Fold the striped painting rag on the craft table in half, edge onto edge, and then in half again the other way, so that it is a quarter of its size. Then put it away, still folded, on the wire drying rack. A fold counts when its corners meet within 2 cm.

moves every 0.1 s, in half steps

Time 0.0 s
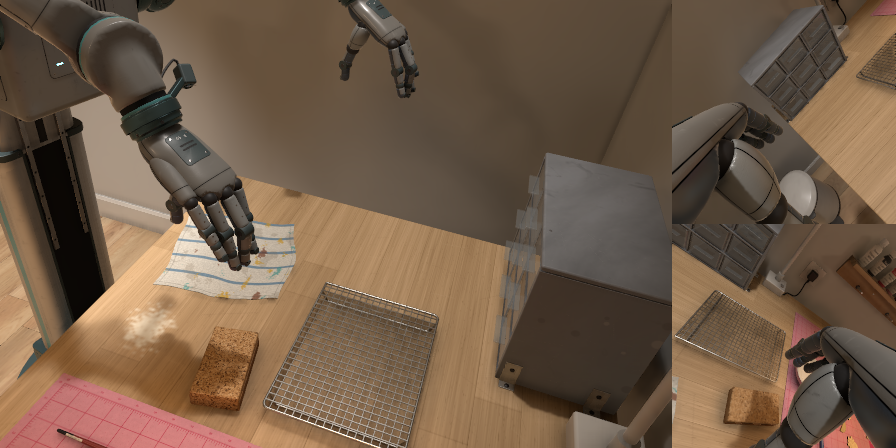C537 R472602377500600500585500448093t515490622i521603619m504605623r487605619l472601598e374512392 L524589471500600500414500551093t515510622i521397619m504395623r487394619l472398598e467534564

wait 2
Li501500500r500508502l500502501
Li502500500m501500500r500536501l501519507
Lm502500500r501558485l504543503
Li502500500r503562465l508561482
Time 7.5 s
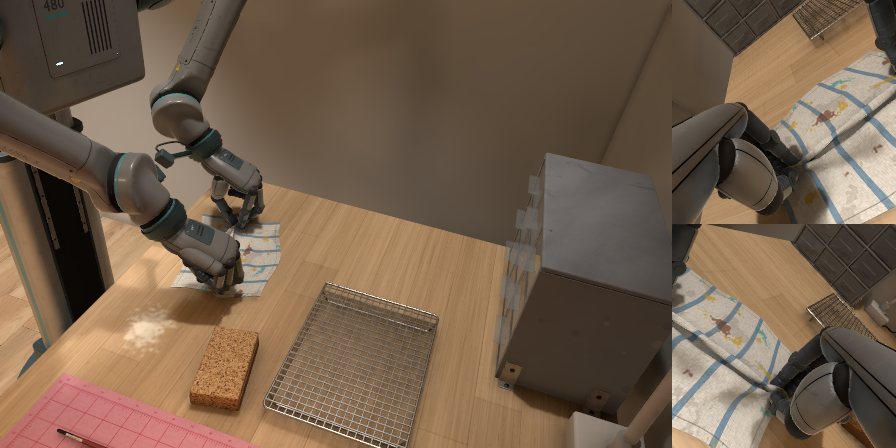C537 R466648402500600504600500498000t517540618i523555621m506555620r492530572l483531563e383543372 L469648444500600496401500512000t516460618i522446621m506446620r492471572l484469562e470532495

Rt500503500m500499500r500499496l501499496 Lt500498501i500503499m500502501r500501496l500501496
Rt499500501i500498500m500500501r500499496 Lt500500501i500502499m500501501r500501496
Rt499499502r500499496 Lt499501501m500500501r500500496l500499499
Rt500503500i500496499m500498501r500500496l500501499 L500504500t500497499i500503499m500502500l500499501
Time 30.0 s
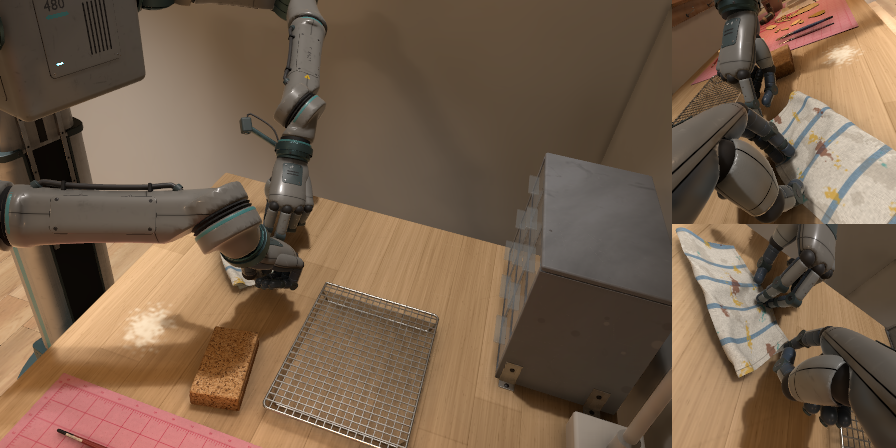C537 R484647397494599492559510580000t533578595i529610616m505529575r492526568l481529564e390593375 L484646435477597491482505598029t515473621i524431623m506429623r492470572l483469563e485574545

R482444487503506497500 L489462497501494493500t500512501i500489500m500491500r499499506
R466440475506510494500i500501500e453484476 L483464494506490489500i500492500r500499503l499499504
R450446468510514493500 L476474490508484486500t500504500r500499502
R436456459511518491500 L473480487510482484500l500499503
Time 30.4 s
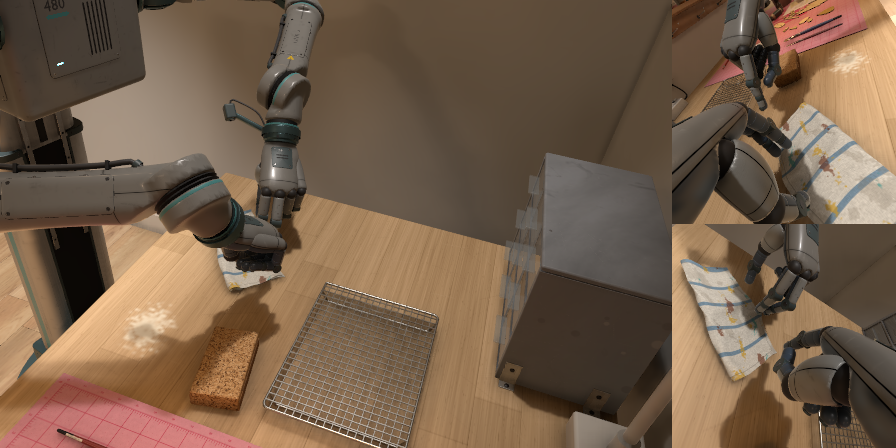C537 R477634392498600496565504576000t533578595i529610616m505529575r492526568l481529564e380589369 L481639434486599493475503597050t515485622i524420623m506420623r491469577l481468569e486569545

R430466456513518490500 L474488489508482486500
R430472454513518490500 L477494492507484487500l501500501
R433480456511518491500e409484495 L482498493506488489500
R435484458508516491500 L486500494506490491500
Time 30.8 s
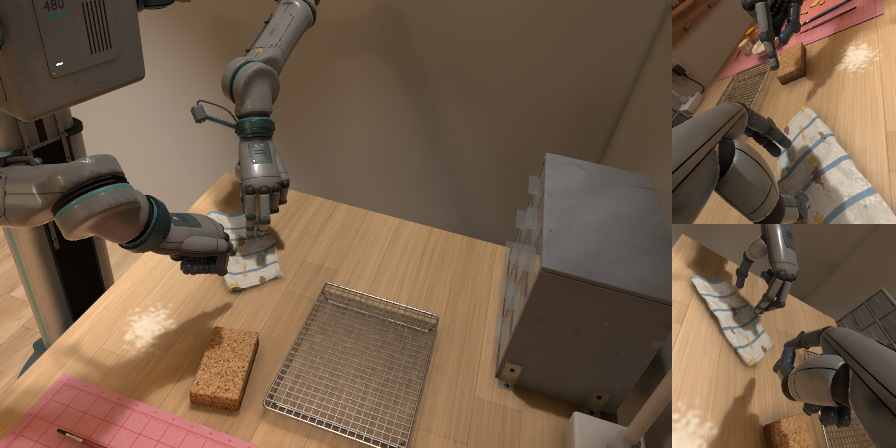C537 R464628384505600504574494567000t533578595i529611616m505529575r492526568l481529564e358584366 L477637433495600497465501594050t515485622i524420623m506420623r491468578l482468570e487567539

R440488461508514491500 L489500494504490493500
R456490471506510494500 L493500496503494494500
R482496487 L496502499
R497500497 L500502500
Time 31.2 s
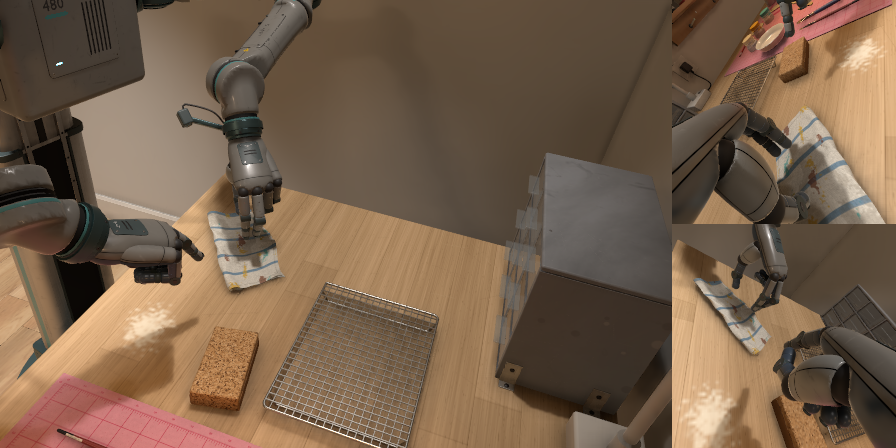C537 R453626377511599507579487560000t533578595i529611616m505529574r492526568l481529564e346579367 L475637432500600499460501592051t515485622i524420623m506420623r491468578l482468570e487566536

hold
hold
L499510499
L501528496
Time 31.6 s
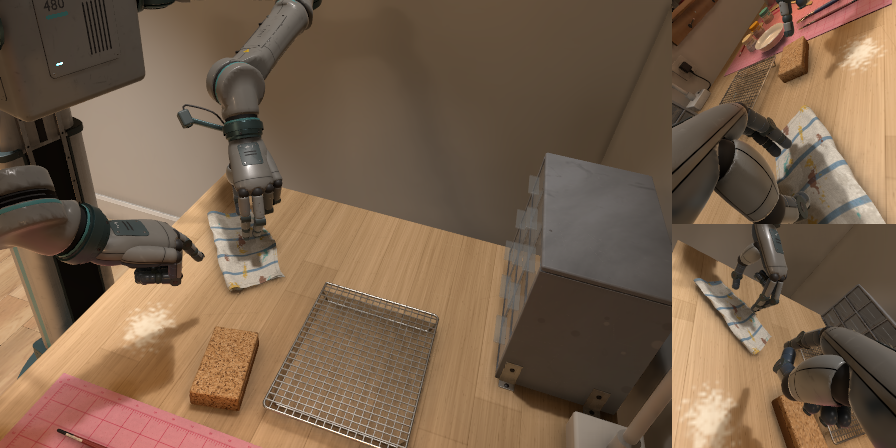C537 R453626377510599508579487560000t533578595i529611616m505529574r492526568l481529564e346579367 L475638432500600499460501592051t515485622i524420623m506420623r491468578l482468570e488567536

L504536493l500500501
L506532494
L501526496
L500518500
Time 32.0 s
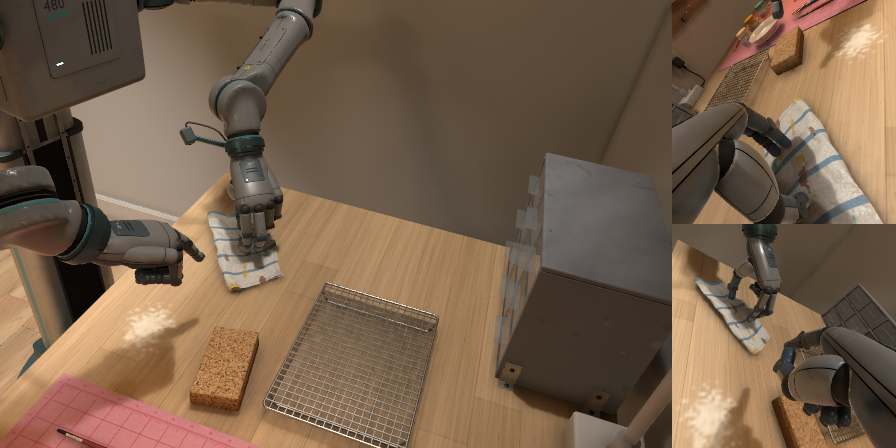C537 R453626377510599507579487560000t533578595i529611616m505529574r492526568l481529564e346579367 L475645430500600500460500592051t515485622i524420623m506420623r491468578l482468571e488570533

L500514500
L500512500
L500510500
L500508500
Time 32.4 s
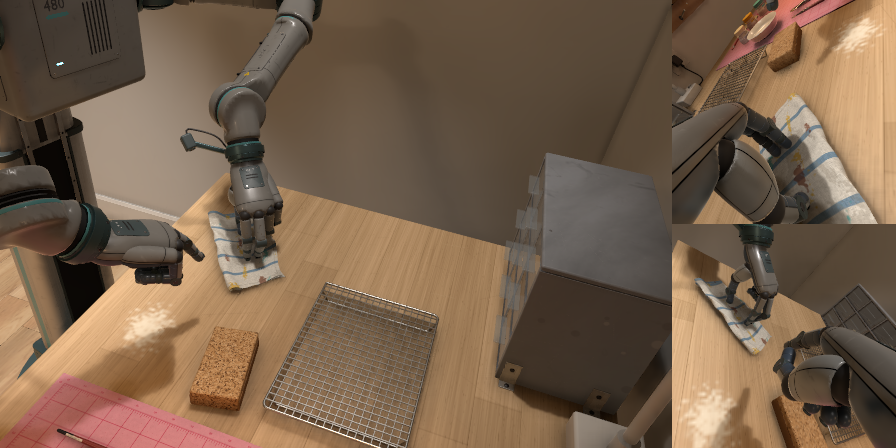C537 R453626377510599507579487560000t533578595i529611616m505529574r492526568l481529564e346579367 L475648430500600500460501592051t515486622i524420623m506420623r491468578l482468571e488571533

L500510500
hold
hold
hold
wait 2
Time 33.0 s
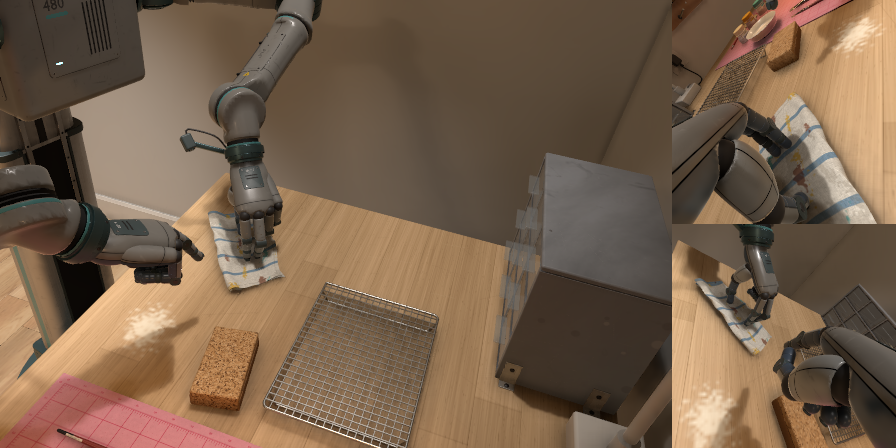C537 R453626377510599507579487560000t533578595i529611616m505529574r492526568l481529564e346579367 L475648430500600500460500592051t514485622i524420623m506420623r491468578l482468571e488571533

L501508501501500501500t501496500i500505500m500504500
hold
L500508500501500501500i500505500
Li500505500m500504500
Li500505500m500504500
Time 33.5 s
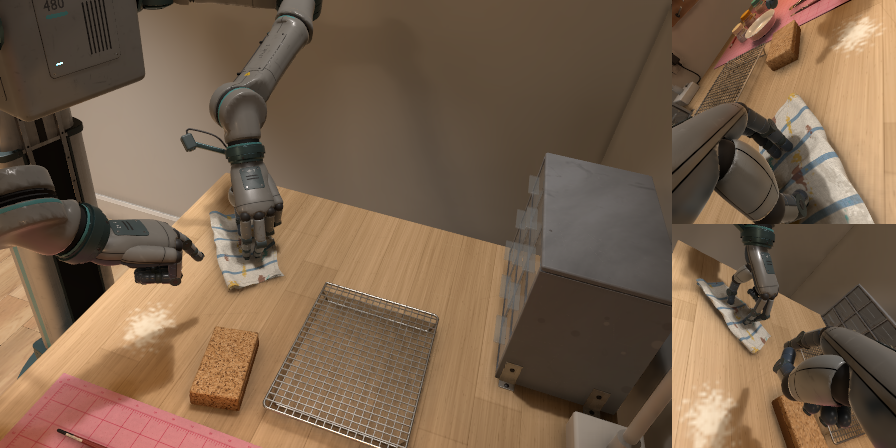C537 R453626377510599507579487560000t533578595i529611616m505529574r492526568l481529564e346579367 L475648430499600501460499592044t515483622i524425623m506423622r491468578l482468571e488571532

Lt500502500i500505500
Li500506500m500504500
Li500506500m500504500
Li500506500
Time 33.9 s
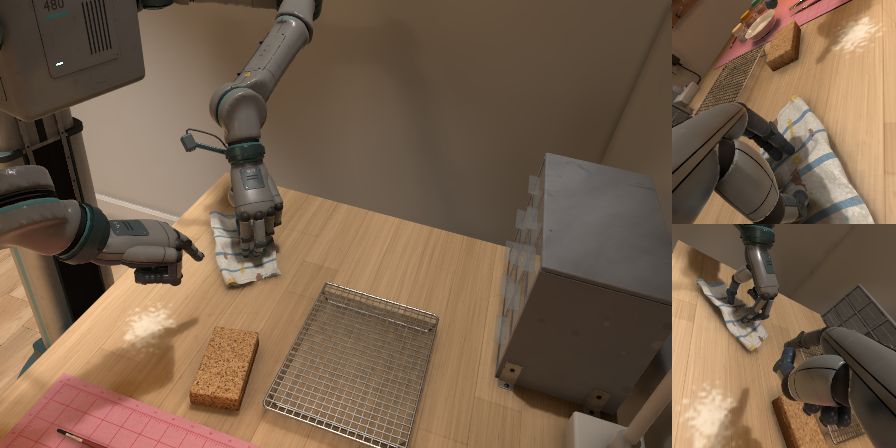C537 R453626377510599507579487560000t533578595i529611616m505529574r492526568l481529564e346579367 L475648430499600501460499592040t515483621i524430623m506426622r491468578l482468571e488571532

L500508503i500507500m500503501
Li500507500m500503501
Li500507499m500503501
Li500506499m500504500
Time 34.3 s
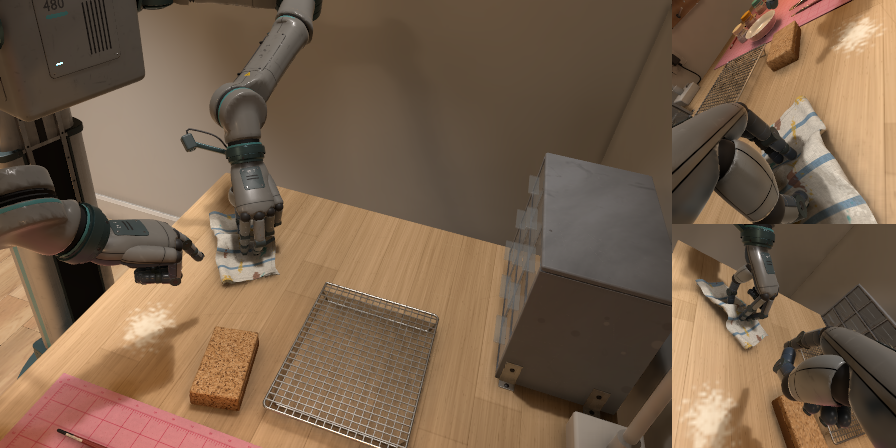C537 R453626377510599507579487560000t533578595i529611616m505529574r492526568l481529564e346579367 L475648430500600501460499592035t515484622i524438623m506430623r491468578l482468571e488571532

Li500505499m500505500
Li500505499
Li500505499m500504501
Li500505499m500504501
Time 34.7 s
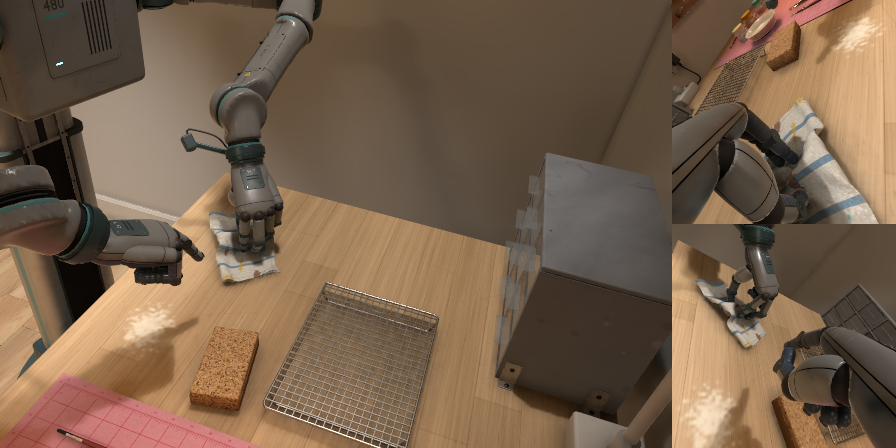C537 R453626377510599507579487560000t533578595i529611616m505529574r492526568l481529564e346579367 L475648430499600501460499592029t515484621i524443622m506435622r491468578l482468571e488571532

Li500505499m500504501
Li500505498m500505500
Lt507492501i499499500m498499500
Lt504490501i499498500
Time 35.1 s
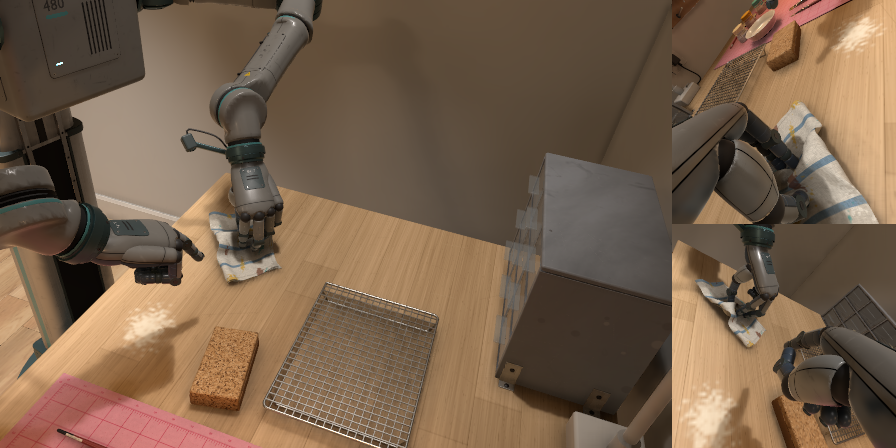C537 R453626377510599507579487560000t533578595i529611616m505529574r492526568l481529564e346579367 L475648430500600501460499592023t515483622i524449620m506441622r491468578l482468571e488571532

Lt505486499i499501499
Lt503487499i498504498
R501502499 Lt503487499i498506498
Lt502489499i498505498
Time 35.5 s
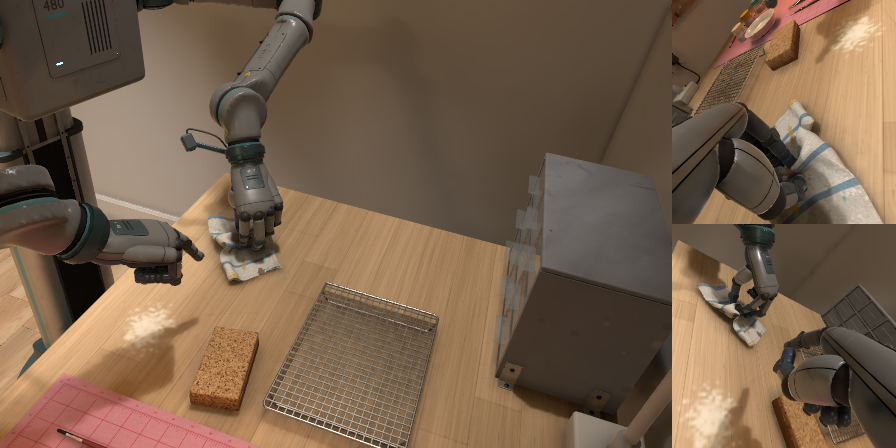C537 R453626377510599507579487560000t533578595i529611616m505529574r492526568l481529564e346579367 L475648430499600501460499592010t519470622i522451619m504439622r491468578l482468571e488571532

Lt502489498i499504498
Lt502488498i499501499
Lt502488497i499503499
Lt502488497i499505498
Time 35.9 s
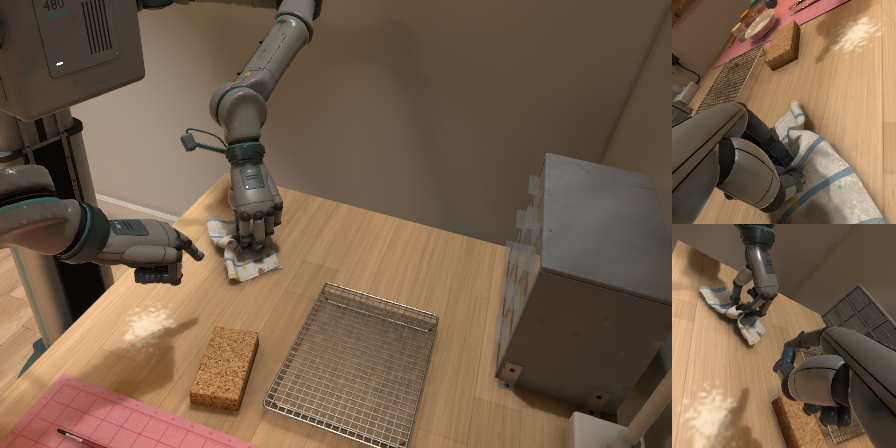C537 R453626377510599507579487560000t533578595i529611616m505529574r492526568l481529564e346579367 L475648430499600501460499592005t520464622i520449619m504439622r491468578l482468571e488571532

Lt502487496i500505498
Li500504498
Lt503487496
Li500506498
Lt494513500i503482504m502491501
Lt493530499i504467503m503476500
Lt492535498i504463501m504473499
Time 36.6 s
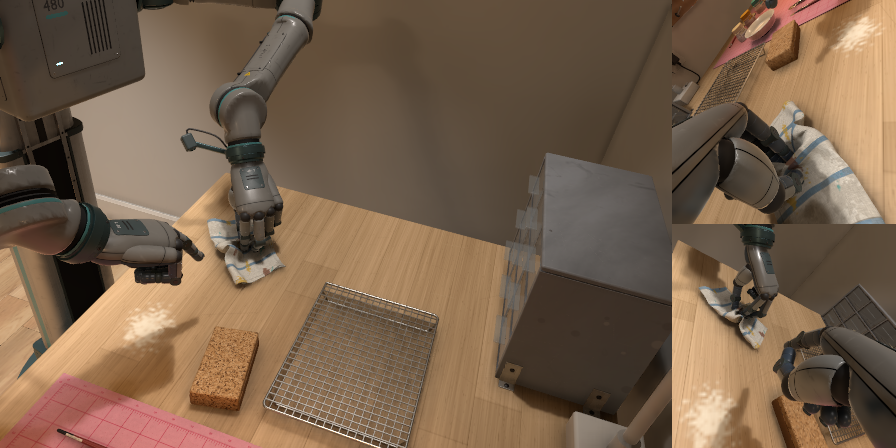C537 R453626377510599507579487560000t533578595i529611616m505529574r492526568l481529564e346579367 L475648430499600501460499592020t517469622i523435623m506432622r491468578l482468571e488571532

Lt494532497i503466497m503475499
L501506501t497521497i502477496m502485499
Lt500510500i499498500m499497501
L500506500t503490502i498516502m498509501r500501497l501500498
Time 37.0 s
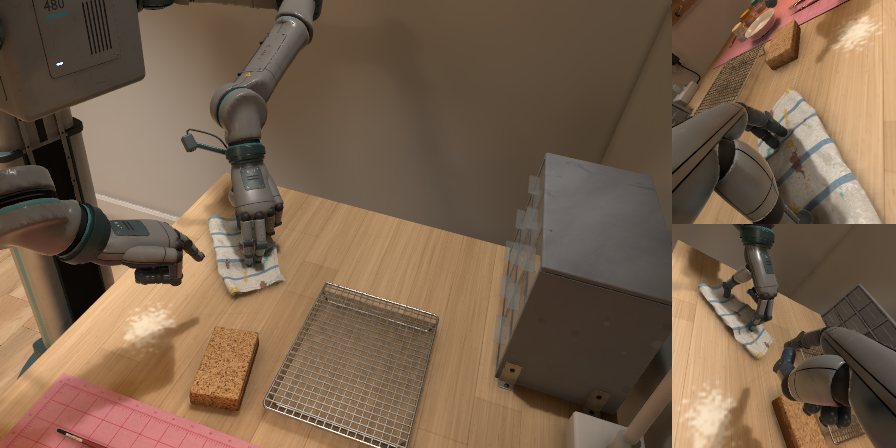C537 R453626377510599507579487560000t533578595i529611616m505529574r492526568l481529564e346579367 L475648430499600501460499592079t512500619i526403620m509409621r491468578l482468571e488571532

Lt503479502i497523502m498515500r500501496l502501496
Lt503478501i498518501m498515500
Lt502484500r500501496l502501496
Lt502488499i500507499m500507499r500501496l502501496
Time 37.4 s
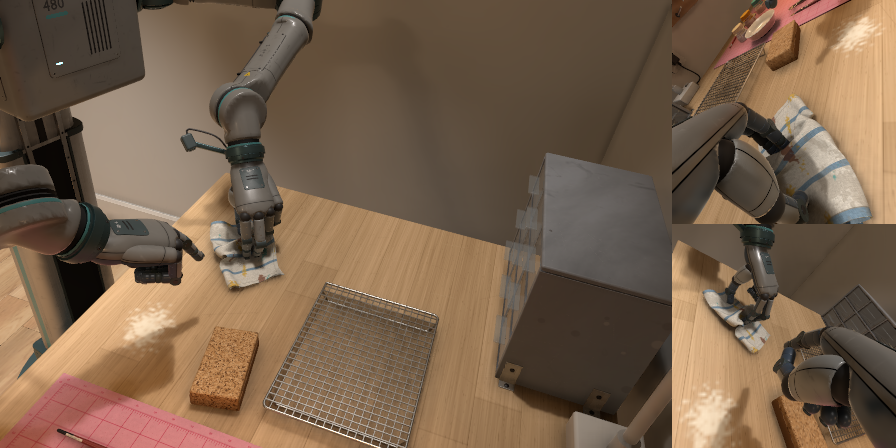C537 R453626377510599507579487560000t533578595i529611616m505529574r492526568l481529564e346579367 L475648430499600501460499592043t515482621i523425623m506424622r491469575l483469566e488571532

Lt501491499i500507499m500506499r500501496
Lt500496499r500501496l501501496
Lt500501500m500503501r500501496l501500497
Li500504500m500503501r500501496l500500497
Lt500503501m500502501r500501496l500499499
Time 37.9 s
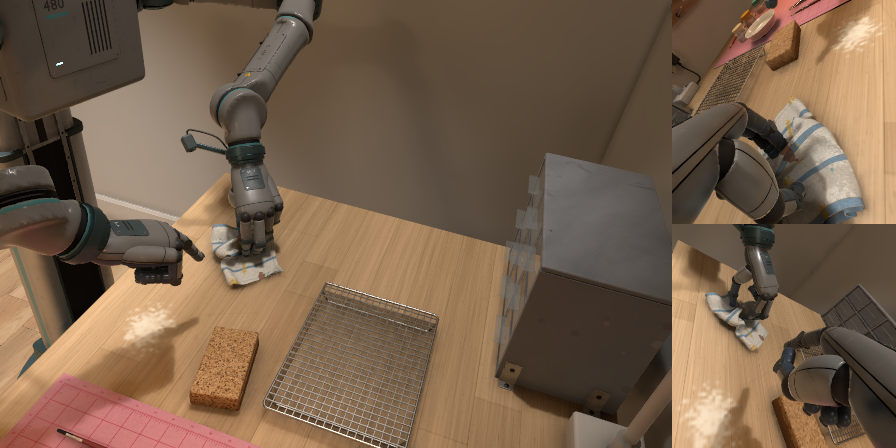C537 R453626377510599507579487560000t533578595i529611616m505529574r492526568l481529564e346579367 L475648430499600501460499592030t516476620i523431622m506430621r492471570l484470561e488571532

Lr500500497
Lm500501501r500499498l500499502
L500508503500500500500i500501501r500499500
Lt499508502i501493502m500493502r500499502l500499504
L499508504499498499500t499518502i501479501m500480502r500500503l500499505
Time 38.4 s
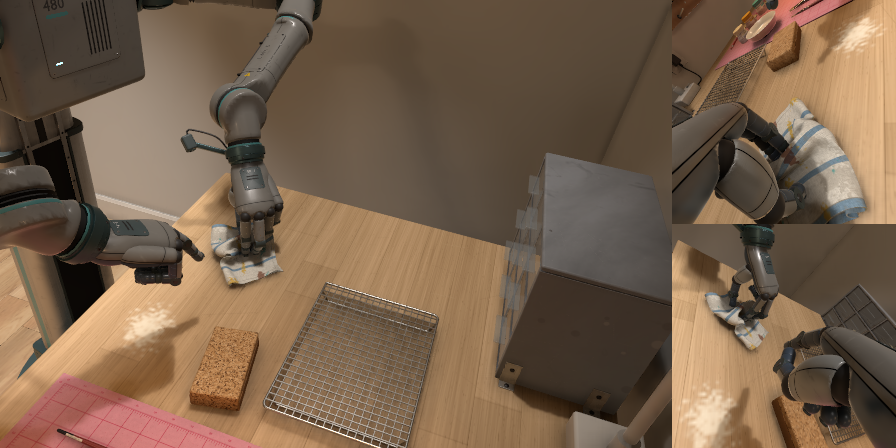C537 R453626377510599507579487560000t533578595i529611616m505529574r492526568l481529564e346579367 L475648430500600500460500592030t516477621i523433623m506432622r492470569l483469561e488571533

Lt500523501i501471498m500471501r500499503l500500507
Lt500525500i500474497m500473500r499499503
Lt500523499i500486498m500480498r499499503l500500505
Lt501519498m500493499r499499503l500499502
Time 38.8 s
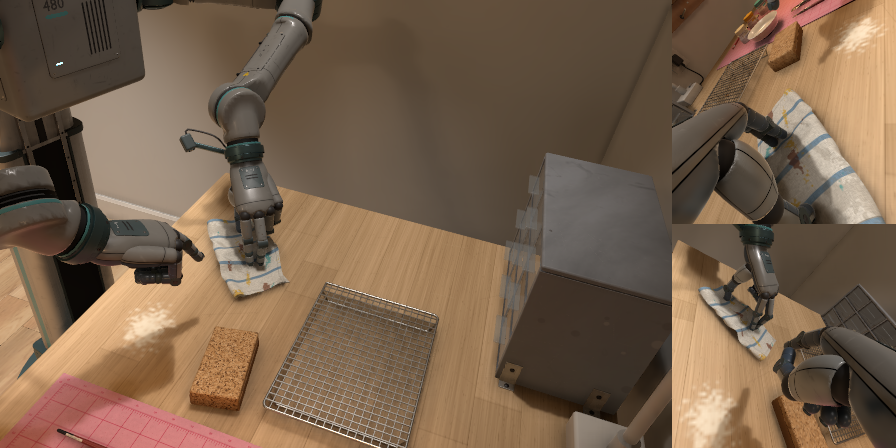C537 R453626377510599507579487560000t533578595i529611616m505529574r492526568l481529564e346579367 L475648430500600500459500591082t514499622i524403621m506401623r491469575l482469567e488571533

Lt501514498m500501500r500499503l500499502
Ll500499502
Lt501494501i500502500r500500501
L499508501t500483502i499506501m500506501r500501497l501500499
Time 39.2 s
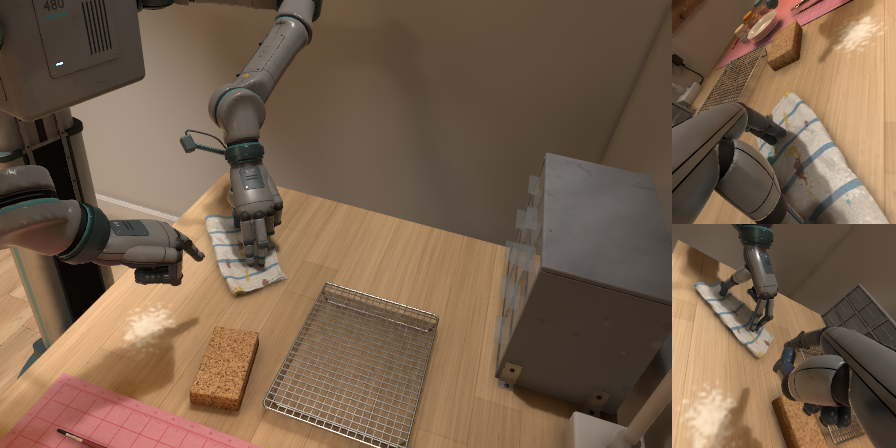C537 R453626377510599507579487560000t533578595i529611616m505529574r492526568l481529564e346579367 L475648430500600500459501591093t515510621i524402621m506400623r491468578l482468569e488571533

Lt501475502i499509502m500509501r500501496l502501496
Lt501476501i499509502m500511500r500501496
Lt501484500i500505501m500507500r500501496l502500496
L503510500t501491500r500501496l501500496
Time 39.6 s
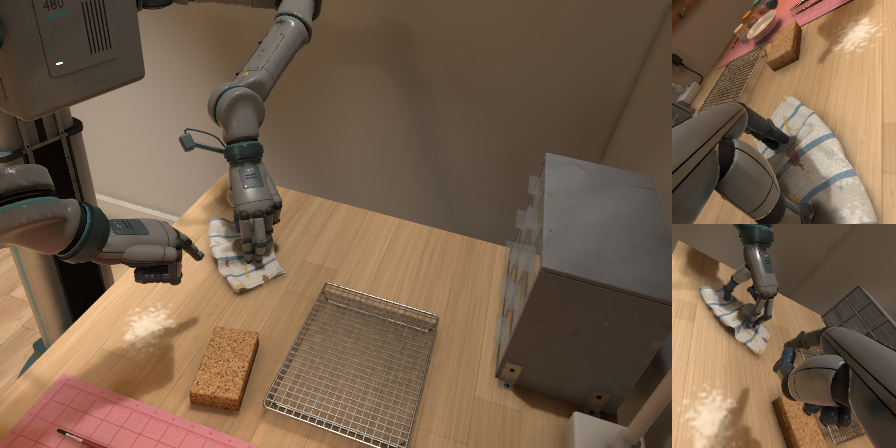C537 R453626377510599507579487560000t533578595i529611616m505529574r492526568l481529564e346579367 L475648430500600500459500591067t514493622i523412623m506409623r492469574l483469565e488571533

L503508500t501496500r500501496
Lt501499500r500501496l500500497
Lr500501496l500500499
Lr500500498l500500502
Lt500499500i500501500r500500501l500499504
Lr500499503l500499505
L501500499
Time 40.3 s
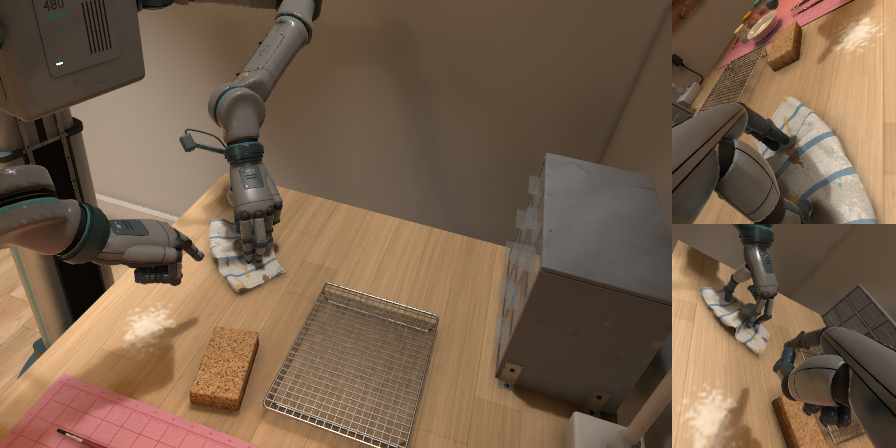C537 R453626377510599507579487560000t533578595i529611616m505529574r492526568l481529564e346579367 L475648430500600500459500591065t515492622i523413623m506410623r492470572l483469564e488571533

Lm500501500r500499502l500500504
hold
Lr500500501
hold
L500502500l501499501
Lt500504501i500496500m500497500r499500501l500499502
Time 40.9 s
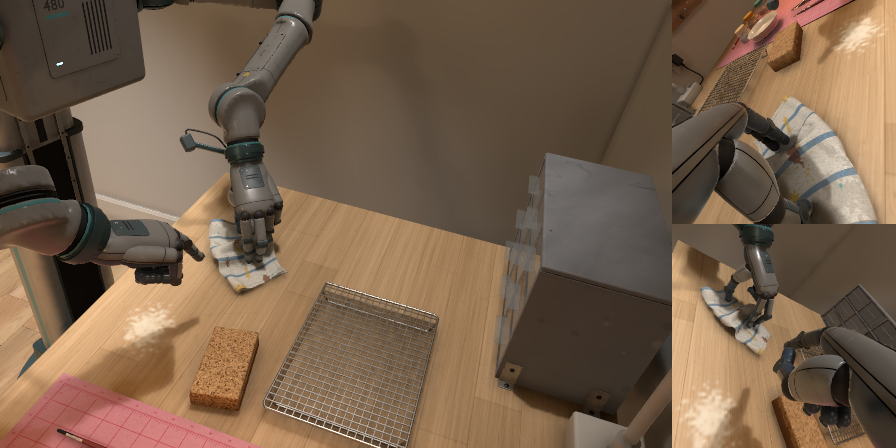C537 R453626377510599507579487560000t533578595i529611616m505529574r492526568l481529564e346579367 L475648430500600500459500591064t515491622i523413623m506411623r492470575l482469567e488571533

Lt500511501i501490498m500491500r499499502
Lt500514500i501488497m500489500r499499503l500499502
Lt501513500m500491500l500499502
Lt501510499r500500501
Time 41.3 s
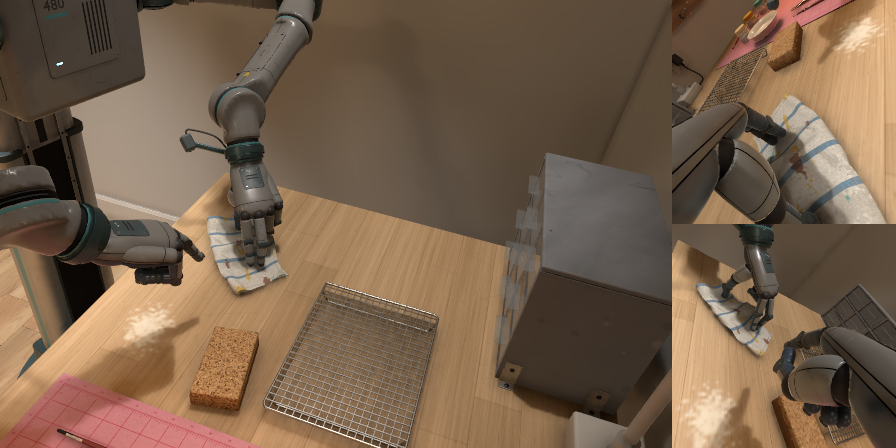C537 R453626377510599507579487560000t533578595i529611616m505529574r492526568l481529564e346579367 L475648430500600500459500591087t514503622i524402621m506401623r491469578l482468569e488571533

Lt501507499l500500502
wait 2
Lt500500499
Lt500499500
Lt500498500m500499499
Lt500497501
L500498500t500489501i499508502m500507500
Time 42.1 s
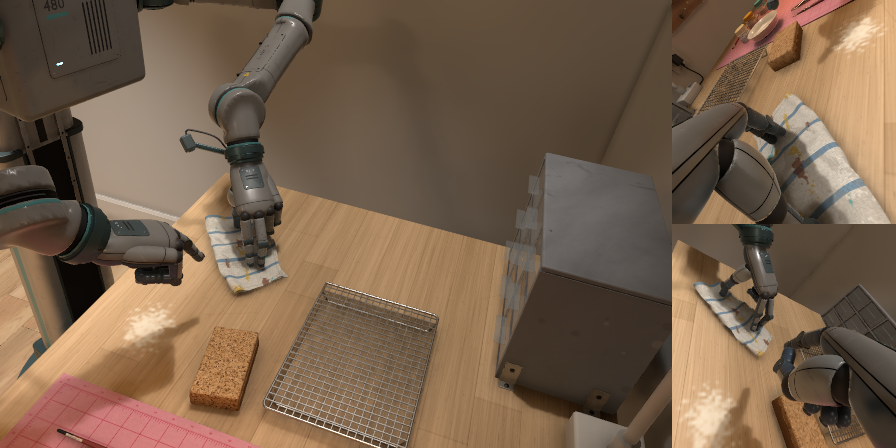C537 R453626377510599507579487560000t533578595i529611616m505529574r492526568l481529564e346579367 L475648430500600500459500591093t515508621i524401620m506399623r491468578l481468571e488571533

L500492500t500486500i499511502m500513500
L499486501i500511502m500513500
L494484497t500489500i500511501m500512500
L491484492500498500500t500490500m500512500
